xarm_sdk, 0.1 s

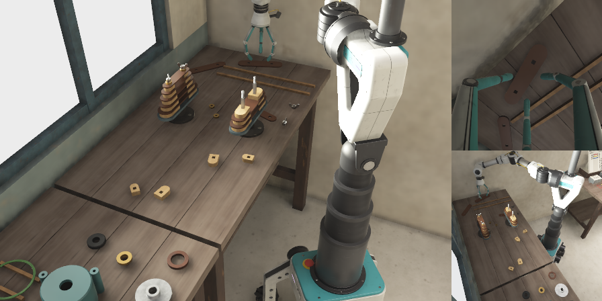R 102 -827 47, 0 0 -100, 29 96 0, 72, tips 0 -43 199, 36 21 199, -36 21 199. Base. Camera 546 1008 1051, -12 -77 -63, -98 17 -3
arm.set_servo_cartesian([101.8, -826.7, 46.9, -180.0, 0.1, 163.0])
arm.set_gripper_position(349)
arm.move_thumb(0.0, -42.6, 199.2)
arm.move_index(36.4, 21.3, 199.5)
arm.move_middle(-36.4, 21.3, 199.2)
base.move(0.0, 0.0, 0.0)

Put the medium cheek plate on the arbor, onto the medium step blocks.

arm.set_servo_cartesian([102.0, -826.5, 42.9, -179.9, 0.1, 163.1])
arm.set_gripper_position(351)
arm.move_thumb(0.0, -42.8, 199.2)
arm.move_index(36.6, 21.5, 199.5)
arm.move_middle(-36.7, 21.5, 199.2)
